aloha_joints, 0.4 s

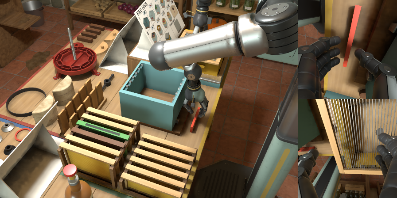R joints 94 73 -123 116 -55 -4 -136, 396 -345 244, 2 18 -98, -9 -98 -18, 110, tips 0 -65 145, 23 63 147, 0 63 147, -23 63 147. L joints 65 5 -122 91 -56 -16 2, 289 -6 73, -17 -1 -99, 98 11 -17, 26, tips 0 23 145, 23 -21 146, 0 -21 147, -23 -21 146. Torso joints 937. Base. Camera 135 979 1084, 27 -67 -69, -93 -37 -1
[1.133, 0.081, -2.127, 1.581, -0.980, -0.274, 0.028, 0.21, 0.000, 0.023, 0.145, 0.023, -0.021, 0.146, 0.000, -0.021, 0.147, -0.023, -0.021, 0.146, 1.636, 1.275, -2.147, 2.032, -0.962, -0.078, -2.367, 0.87, 0.000, -0.065, 0.145, 0.023, 0.063, 0.147, 0.000, 0.063, 0.147, -0.023, 0.063, 0.147, 0.937, 0.000, 0.000, 0.000]

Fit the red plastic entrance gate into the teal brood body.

[1.043, 0.191, -2.068, 1.750, -0.961, -0.640, 0.607, 0.21, 0.000, 0.023, 0.145, 0.023, -0.020, 0.146, 0.000, -0.021, 0.147, -0.023, -0.021, 0.146, 1.637, 1.277, -2.147, 2.032, -0.963, -0.078, -2.368, 0.87, 0.000, -0.065, 0.145, 0.023, 0.063, 0.147, 0.000, 0.063, 0.147, -0.023, 0.063, 0.147, 0.936, 0.000, 0.000, 0.000]
